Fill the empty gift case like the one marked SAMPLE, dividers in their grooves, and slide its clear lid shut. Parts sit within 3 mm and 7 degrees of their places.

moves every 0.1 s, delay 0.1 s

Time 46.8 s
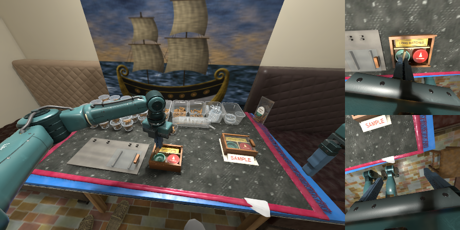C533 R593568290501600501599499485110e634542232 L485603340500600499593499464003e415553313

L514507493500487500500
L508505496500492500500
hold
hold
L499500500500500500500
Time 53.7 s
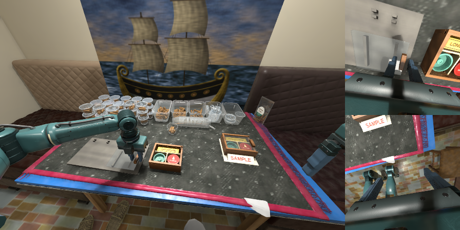C533 R593568290501600501599499485110e634542232 L458618336500600499599500485030e393558299

hold
hold
hold
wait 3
L500493500
L503486500
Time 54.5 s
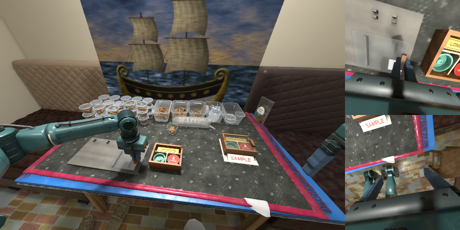C533 R593568290501600501599499485110e634542232 L458618336500600499599500485011e393558299

L515479500
L529476499
L545480498e533495524
L557488498e543497527
L562495498e551501526
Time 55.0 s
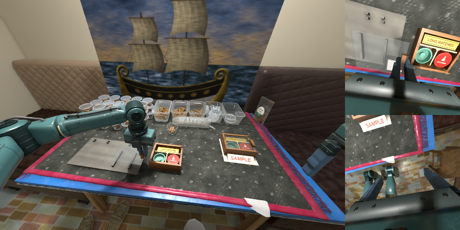C533 R593568290501600501599499485110e634542232 L470608335500600499599500485011e402555305

L563498498e554502522
L562500498e555501517
L562500498501499499500e556502512
L563500497e559499508
L562500497
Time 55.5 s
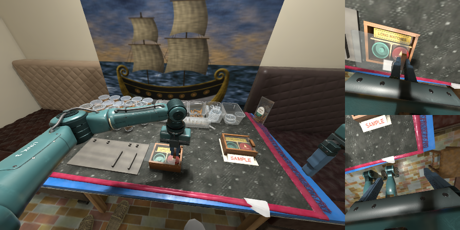C533 R593568290501600501599499485110e634542232 L505607335499600499599500486011e432556317

L559500498
L554502498
L544506499
L533509500
L521508501
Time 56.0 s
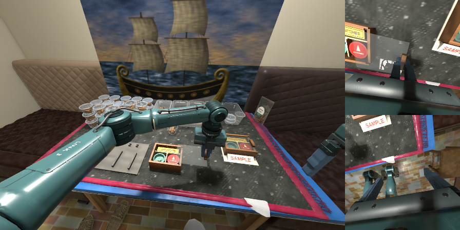C533 R593568290501600501599499485110e634542232 L535608333500600499599500486011e462555315

L512506501
L505504501
L501502500
hold
hold
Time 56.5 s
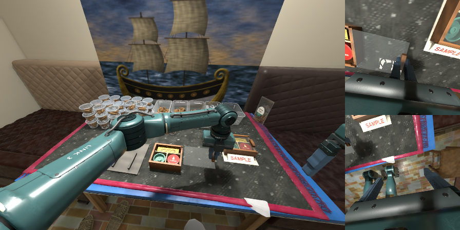C533 R593568290501600501599499485110e634542232 L541611333500600500599500486011e469556313

L498502500499499501500
L497505500
L495505500
L493504500
L492504501
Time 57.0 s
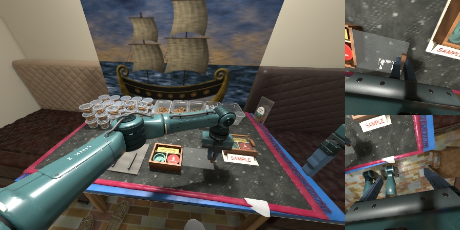C533 R593568290501600501599499485110e634542232 L540613333499600499599500487011e468557313

L492504501
L491502501
L490501501
L489501502e488499503
L489501502e489496504
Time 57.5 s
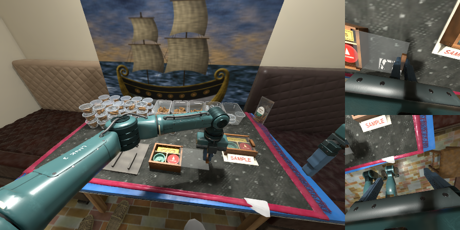C533 R593568290501600501599499485110e634542232 L536614334499600499599501487011e463559314

L491500502e491498503
L494500501
hold
hold
hold
